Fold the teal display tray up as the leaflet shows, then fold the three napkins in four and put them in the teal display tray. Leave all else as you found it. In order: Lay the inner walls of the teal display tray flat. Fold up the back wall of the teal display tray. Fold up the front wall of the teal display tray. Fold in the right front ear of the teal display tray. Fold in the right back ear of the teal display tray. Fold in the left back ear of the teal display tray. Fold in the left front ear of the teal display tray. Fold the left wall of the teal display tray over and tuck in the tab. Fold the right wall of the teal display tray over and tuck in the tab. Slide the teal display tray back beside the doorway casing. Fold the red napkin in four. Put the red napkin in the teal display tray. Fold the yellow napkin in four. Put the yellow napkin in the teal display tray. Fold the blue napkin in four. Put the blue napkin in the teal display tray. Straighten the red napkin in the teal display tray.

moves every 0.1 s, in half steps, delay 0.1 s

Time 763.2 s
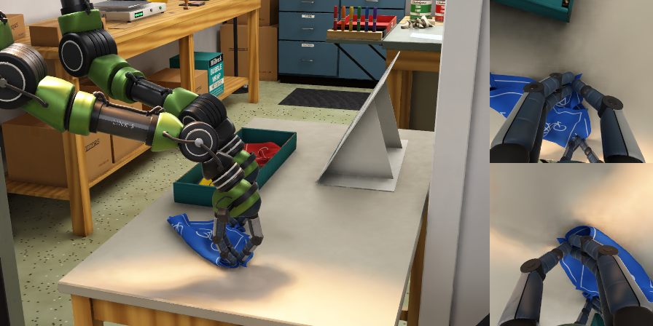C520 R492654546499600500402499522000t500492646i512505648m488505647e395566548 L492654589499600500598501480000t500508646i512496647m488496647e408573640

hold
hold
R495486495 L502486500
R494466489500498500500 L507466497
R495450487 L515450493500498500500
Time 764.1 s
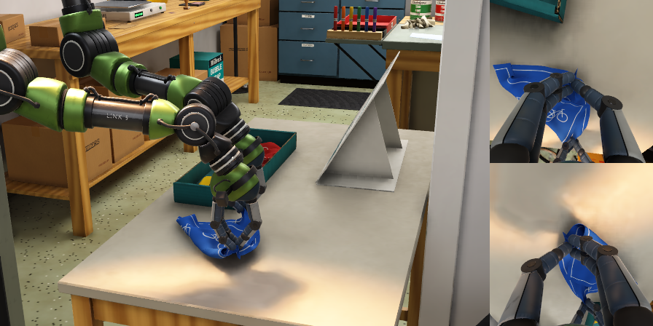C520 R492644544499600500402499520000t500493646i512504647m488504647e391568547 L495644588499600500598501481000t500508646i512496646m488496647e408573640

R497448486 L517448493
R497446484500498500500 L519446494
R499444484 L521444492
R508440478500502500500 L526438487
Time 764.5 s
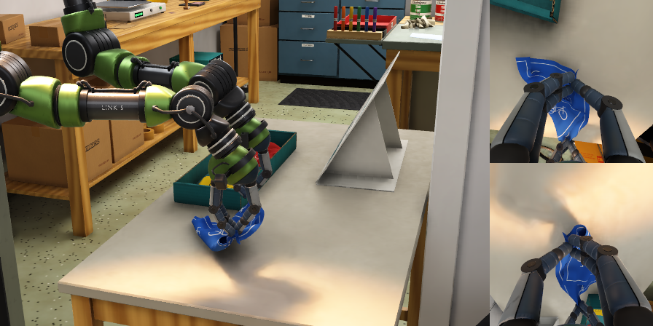C520 R491635541500600500402500519000t500493646i512504647m488504647e388569546 L499635587499600500598501481000t500508646i512496646m488496647e410572639

R519436472500506500500 L535432479500504498500
R526430467500508500500 L542430474500508498500
R526430465500508500500 L545432471500510500500
R526428465500508500500 L545432471500510500500
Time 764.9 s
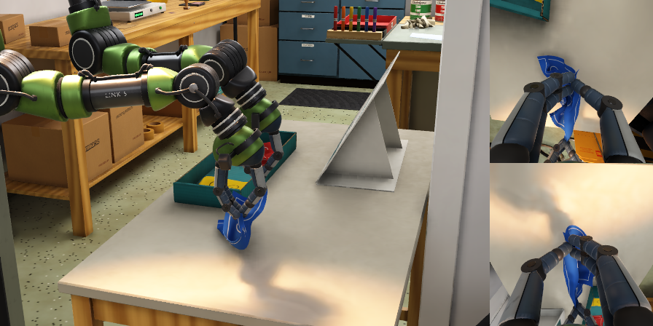C520 R495623535500600500403500522000t500493646i512504647m488504647e392568545 L506622583500600500597500478000t500508646i512496646m488496647e417570635

R524430467500510500500 L545432471500510500500
R524426467500510500500 L543430471500510500500
R524428467500510500500 L543430471500508500500
R526426467500508500500 L543430471500508500500
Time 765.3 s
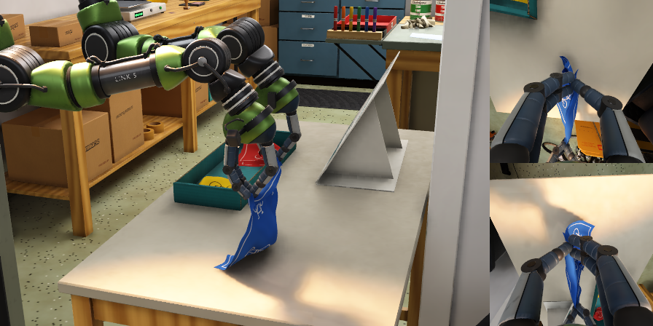C520 R499612530500600500404500527000t500493646i512504647m488504647e396566543 L513612578500600500596500473000t500508646i512496646m488496647e423568631

R529430468498508500500 L544430473500508500500
R533438469498506500500 L542438474500508500500
R538448473 L540446476
R538454475500504500500 L540454476
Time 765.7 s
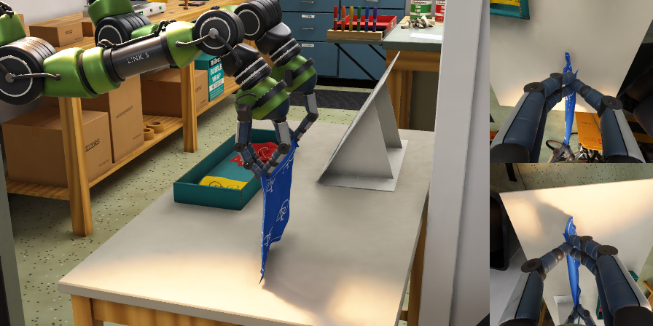C520 R505601525500600500405500531000t500493646i512504647m488504647e403562541 L521601573500600500595500468000t500508646i512496646m488496647e432563626

R538454477 L545454477500502498500
R536454477 L542454476
R532456478500502500500 L541458478
R522470486 L526470485
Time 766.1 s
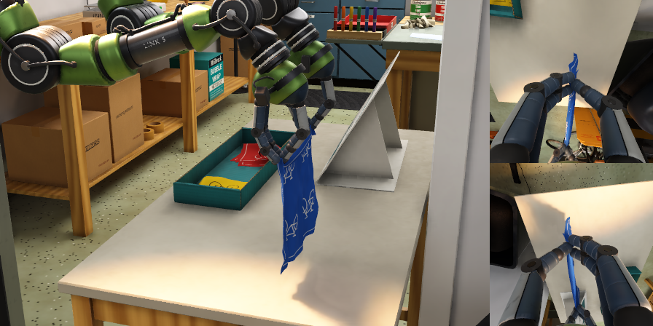C520 R513592520500600500406500533000t500493646i512504647m488504647e412556538 L530593569500600500594500467000t500508646i512496646m488496647e441555620

R509484492 L513484493
hold
hold
hold
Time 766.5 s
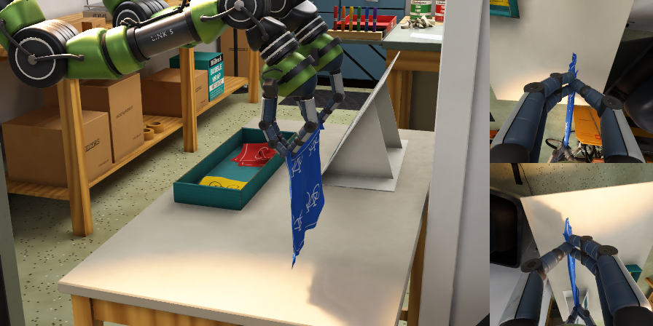C520 R514591519500600500406500533000t500493646i512504647m488504647e414554538 L532591568500600500594500467000t500508646i512496646m488496647e443554619

hold
hold
hold
hold
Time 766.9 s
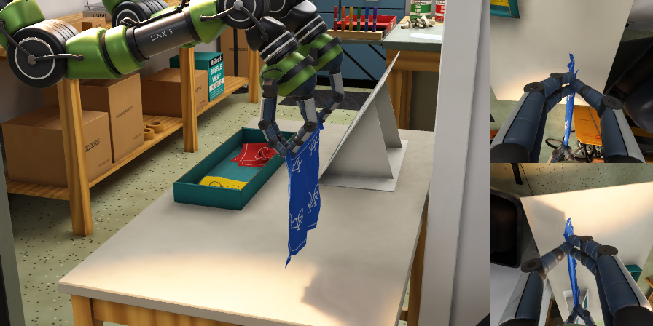C520 R514591519500600500406500533000t500493646i512504647m488504647e414554538 L532591568500600500594500467000t500508646i512496646m488496647e443554619

hold
hold
hold
hold
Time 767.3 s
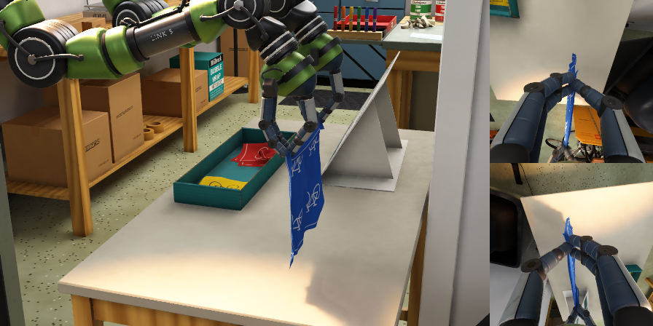C520 R514590519500600500406500533000t500493646i512504647m488504647e414554538 L532591568500600500594500467000t500508646i512496646m488496647e443554619

hold
hold
hold
hold
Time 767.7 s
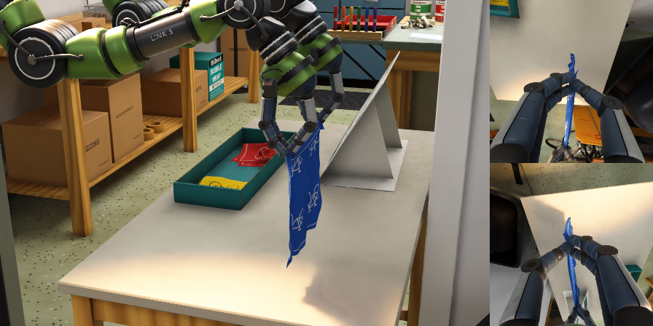C520 R514591519500600500406500533000t500493646i512504647m488504647e414554538 L532591568500600500594500467000t500508646i512496646m488496647e443554619

hold
hold
hold
hold
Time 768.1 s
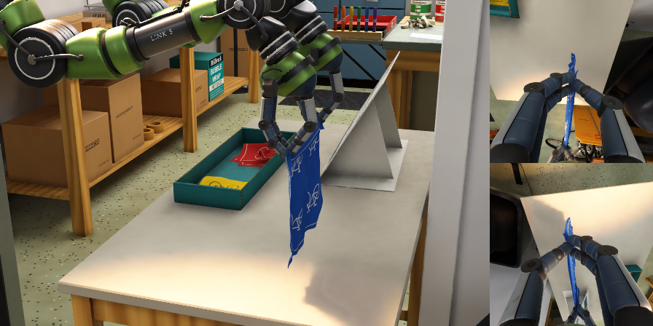C520 R514591519500600500406500533000t500493646i512504647m488504647e414554538 L532591568500600500594500467000t500508646i512496646m488496647e443554619

hold
hold
R497514505 L495512505
R496528509 L494526509
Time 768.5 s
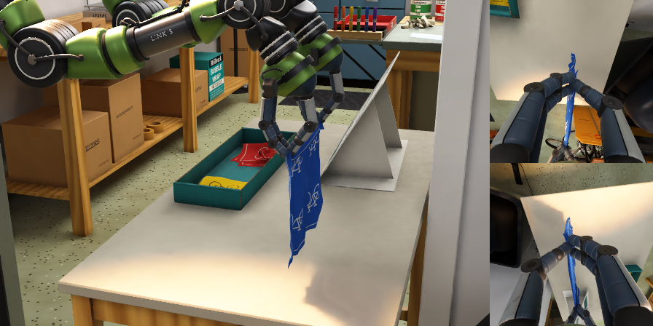C520 R514591519500600500406500533000t500493646i512504647m488504647e414554538 L532591568500600500594500467000t500508646i512496646m488496647e443554619

R494540511 L494538511
R492542510 L492540512
R482542512499500496500 L482542514500502498500
R470542514499500494500 L468542516499502494500
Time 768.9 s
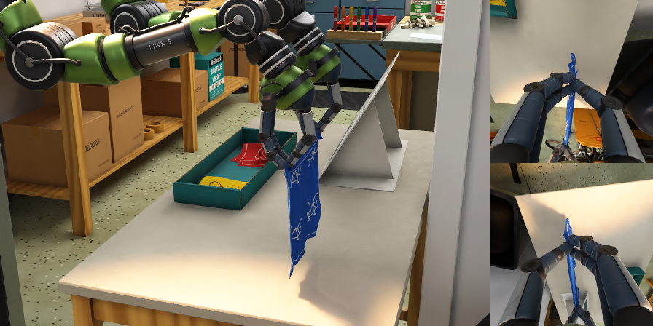C520 R513598521500600500406500533000t500493646i512504647m488504647e411556539 L530598570500600500594500467000t500508646i512496646m488496647e441556621

R458542516497500493500 L459542518497500493500
R454540517496500491500 L453540519496500491500
R447538520496500491500 L449536520496500491500
R443534523496500491500 L443532523496500491500
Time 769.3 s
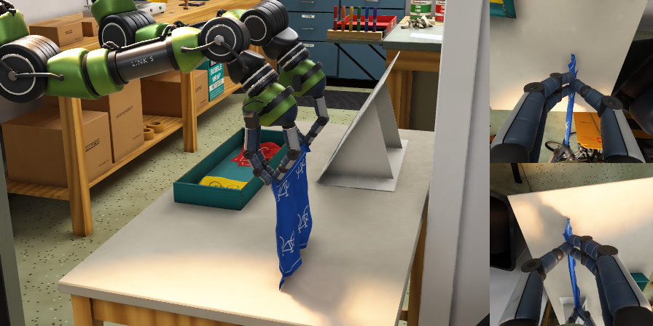C520 R507605523505600498406505533000t500493646i512504647m488504647e404561541 L524605572504600498594495467000t500508646i512496646m488496647e434561625

R439530524496500491500 L441530523497500493500
R437526522496500491500 L439528524497500493500
R437526522497500493500 L439526522496500491500
R437526522497500493500 L437526522498500490500
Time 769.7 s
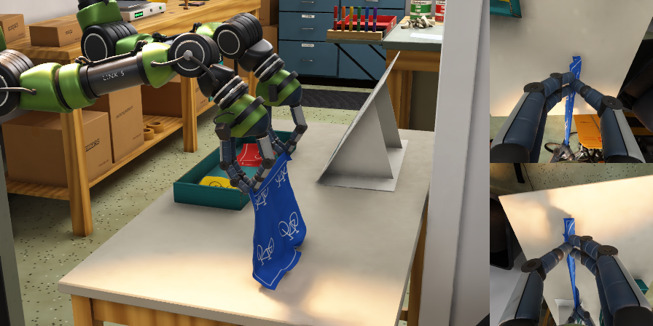C520 R497610527510599496406511533000t500493646i512504647m488504647e391568543 L515610576510599496594490467000t500508646i512496646m488496647e423568631

R441528521499500492500 L441530521498500490500
R444532519499500492500 L445532523499500492500
R448534518499500492500 L447536520497500493500
R450536517497500493500 L448536518497500493500
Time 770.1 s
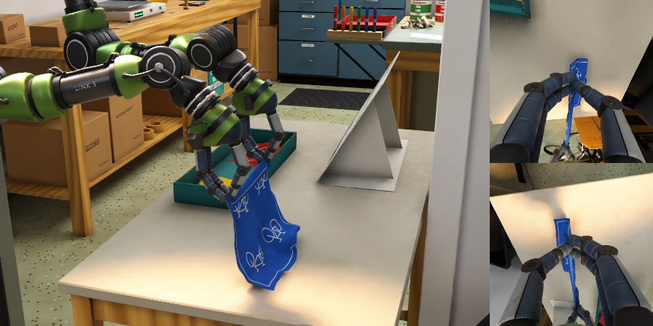C520 R488615530515599495407516533000t500493646i512504647m488504647e378572545 L505615579515599495593484467000t500508646i512496646m488496647e411572638

R448536518497500493500 L448536518497500493500
R448536518497500493500 L450534517497500493500
R447534520497500493500 L450534517497500493500
R449534520497500493500 L450534517497500493500
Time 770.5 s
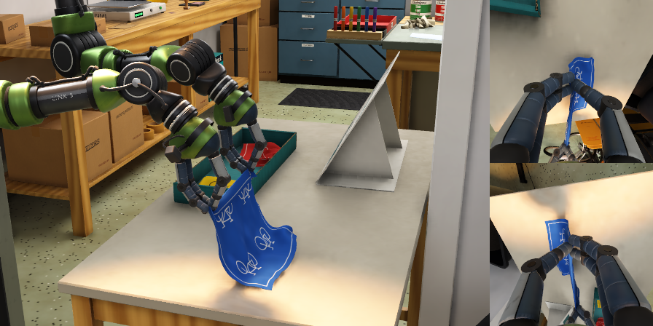C520 R479621533519598493408521533000t500493646i512504647m488504647e367574546 L496622582520598493592479467000t500508646i512496646m488496647e402574644

R447534520499500492500 L451534519499500492500
R448536518499500492500 L451532519499500492500
R448536518497500493500 L453534519497500493500
R452536517496500491500 L455536519496500491500
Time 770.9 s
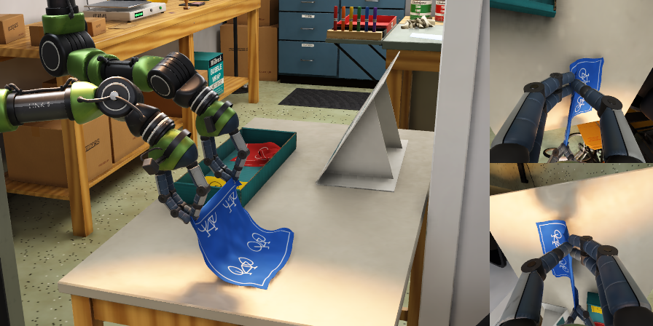C520 R471628536524597492409525532000t500493646i512504647m488504647e356575547 L488627585524597492591474468000t500508646i512496646m488496647e394575650

R454536517496500491500 L454538517496500491500
R456536514496500489500 L452540517496500491500
R456538516496500491500 L452540517496500491500
R456538516496500491500 L454540517496500491500
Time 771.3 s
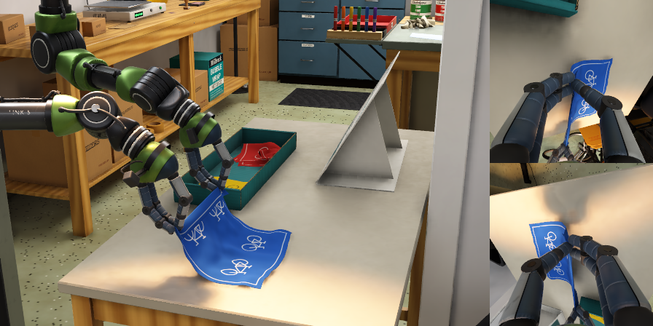C520 R463634539530595490410531532000t500493646i512504647m488504647e346574546 L481634588529595490590469468000t500508646i512496646m488496647e387574657

R458538516496500491500 L456538516496500491500
R458538516496500489500 L456538514496500491500
R456538514496500489500 L454538517496500491500
R454538515498500490500 L454536517496500491500
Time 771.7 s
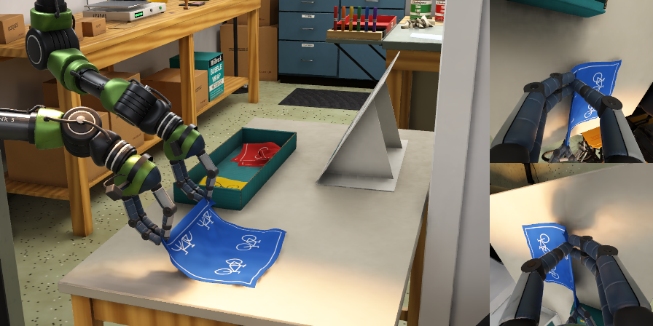C520 R455641542536592487413538531000t500493646i512504647m488504647e337573545 L472642590535593488587462469000t500508645i512496646m488496647e381573664

R458534514498500490500 L456532516496500491500
R460530516496500491500 L460528516496500491500
R464526515496500491500 L464526513496500491500
R466526515496500491500 L466526515496500491500
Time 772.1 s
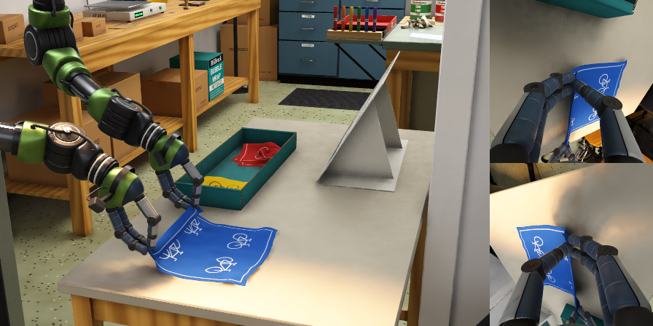C520 R449646544540590486415543530000t500493646i512504647m488504647e333572543 L466646593540591486585457470000t500508645i512496646m488496647e379572668

R466526513496500491500 L468528512496500491500
R468524512496500491500 L470524512496500491500
R477518508 L479518508
R489508504
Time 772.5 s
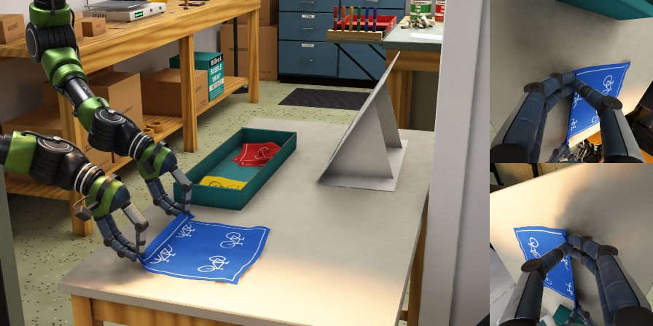C520 R444651546545588484417548529000t500493646i512504647m488504647e330571540 L461651595545588484583452471000t500508645i512496646m488496647e378571672

hold
hold
hold
hold
R496502501503500506500t500509496i500493496m500493497 L496500503503500506500
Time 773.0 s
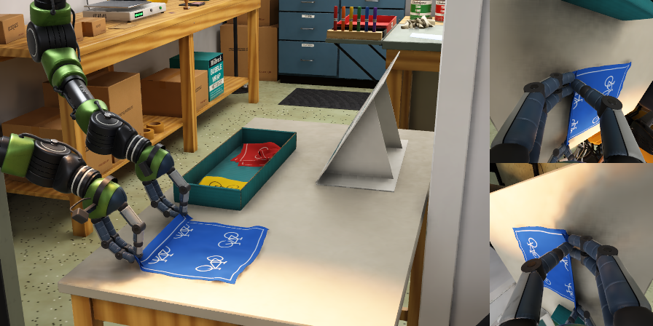C520 R443651546546587484418549529000t500493646i512504647m488504647e330571539 L460652595546588484583452471000t500508645i512496646m488496647e379571673

R492504501504500511500t500503498i500499498m500499498 L493502503504500511500t500498498i500500499m500501498
R490504502505500515500t500491499i500511499m500511499 L491502504505500515500t500509500i500488500m500489500
R490504502505500517500t500483500i500518500m500519500 L491502504505500515500t500516500i500481500m500481499
R494500501507500517500t500482500i500519500m500519500 L492500501507500517500t500517501i500481501m500481500
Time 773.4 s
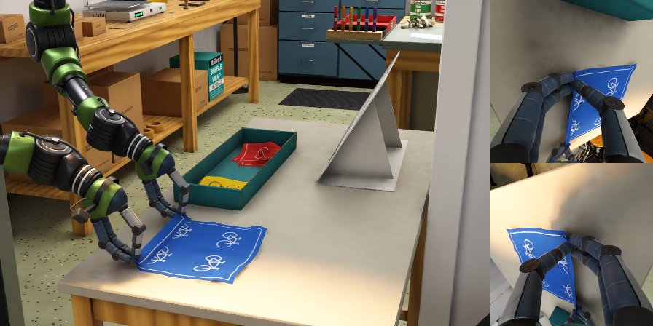C520 R441652546539591486414542530009t500486645i512512646m488512646e330571540 L459652595539591486586459470009t500514645i512488646m488488647e378571672

R498498502508500519500i500512500 L496498501507500517500t500511500i500488500
R500496502508500519500t500495500 L498496500508500519500i500495500m500494500
R500494502508500519500m500502500 L498496500508500519500t500501500m500498500
R494496503508500521500 L496496501508500523500
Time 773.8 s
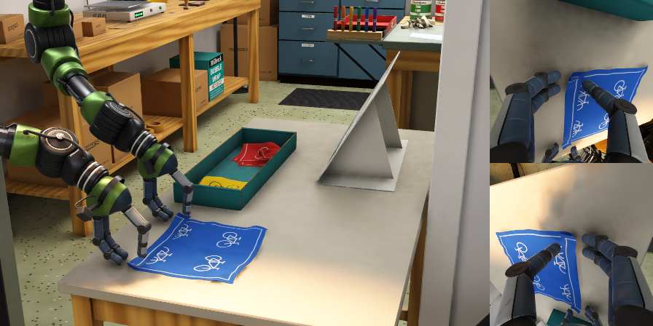C520 R441652546529595490410530532032t500475645i512524647m488524646e331571542 L458652596529595490590469468032t500525645i512476647m488476646e378571670

R489498504508500523500 L491498504509500525500
R483500507508500521500 L485500507506500521500
R479502510505498517500 L479502508505500515500
R476500511504500511500 L476500511504500511500
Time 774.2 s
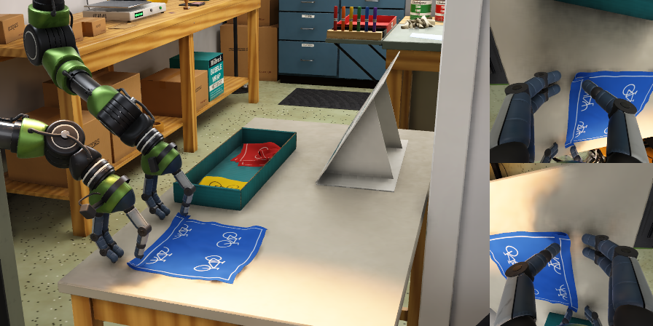C520 R439652547518598494408519533033t500474645i512524647m488524646e333572543 L457652596518598494593481467032t500525646i512476647m488476646e379572668

R474496511503500507500 L474496513503500507500
R474490511503500506500 L472490511501500506500
R476484511501500506500 L474484511501500506500
R483474507501500508500 L481474508503500507500
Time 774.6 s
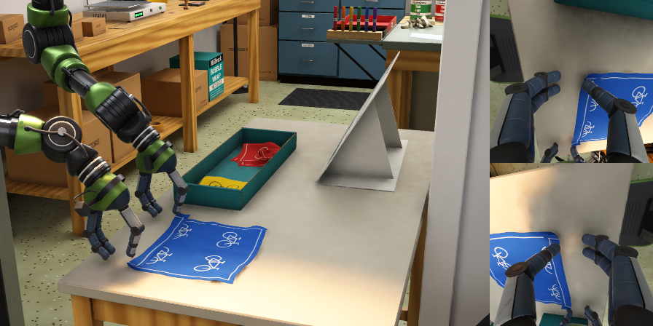C520 R434651549513599496407513533033t500474645i512524647m488524646e330571542 L451651598512599496594487467032t500525646i512476647m488476646e377571671

R493466503504500509500 L491464506504500509500
R500460500504500511500 L498458502504500511500
R506460499504500511500 L506460497504500511500
R527472493504500509500 L528472487504500509500
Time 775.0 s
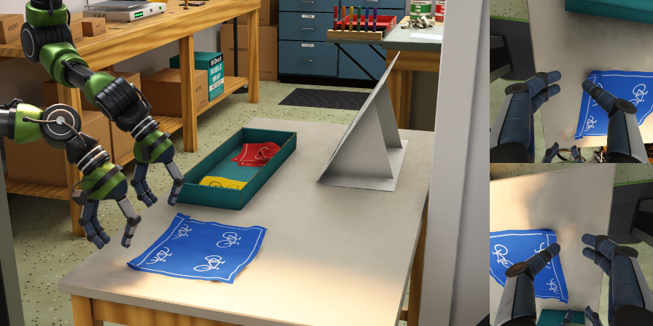C520 R433646550507600497406508533033t500474645i512524647m488524646e330571542 L450645599507600497594492467032t500525646i512476647m488476646e376571671

R552488484503500507500 L550488474503502507500
R571500478 L567500467
R579504477501500506500 L574504462501500506500
R579504477501502506500 L577502463503500506500
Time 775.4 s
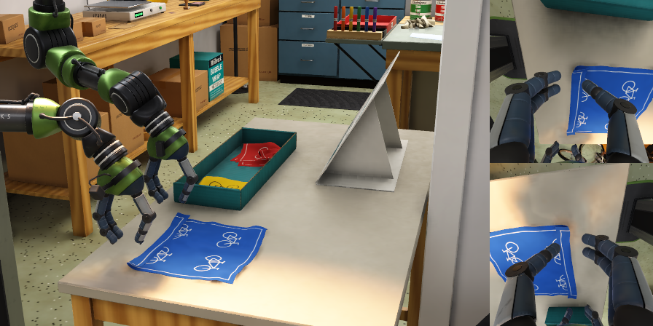C520 R444644547503600499406503533033t500474645i512524647m488524646e341574545 L460643594502600499594497466032t500525646i512476647m488476646e383574661

R578502479 L575500464
R578502479503502504500 L573500464503502504500
R572502480503500504500 L567500467501500504500
R550500486 L547500477
